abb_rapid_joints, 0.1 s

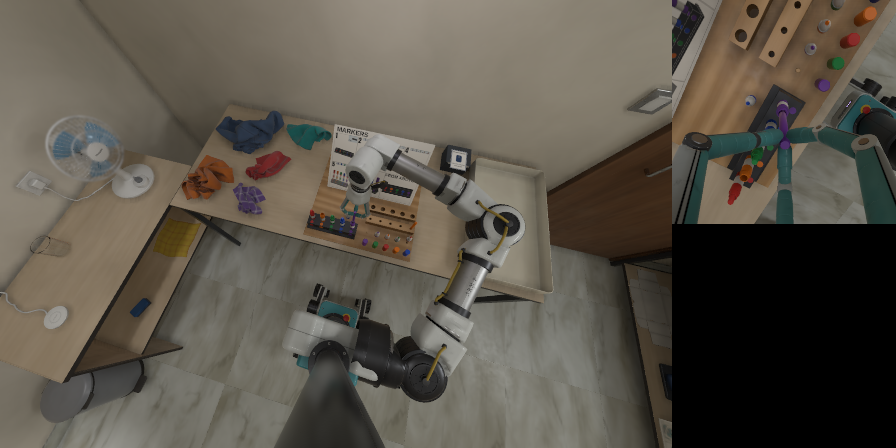R joints 109 20 -90 95 -77 94 74, 470 48 212, 0 0 -100, -100 -3 0, 4, tips 0 -8 198, 7 5 198, -8 5 198. Torso joints 280. Base. Camera 115 12 999, 34 11 -93, 29 -96 0
MoveAbsJ [109.1,19.8,-89.9,95.0,-77.0,93.5,73.6], vmax, fine, tool0;
g_MoveTo 4.3;
Set_thumb [0.0,-7.6,197.7];
Set_index [7.1,5.1,198.1];
Set_middle [-7.5,5.3,198.2];
Set_torso [279.9];
Set_base [0.0,0.0,0.0];

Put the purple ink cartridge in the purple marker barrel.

MoveAbsJ [109.0,19.9,-90.6,95.3,-77.2,92.9,73.6], vmax, fine, tool0;
g_MoveTo 32.8;
Set_thumb [0.0,15.3,187.8];
Set_index [-22.8,-13.8,181.2];
Set_middle [23.2,-12.8,181.3];
Set_base [0.0,0.2,0.0];
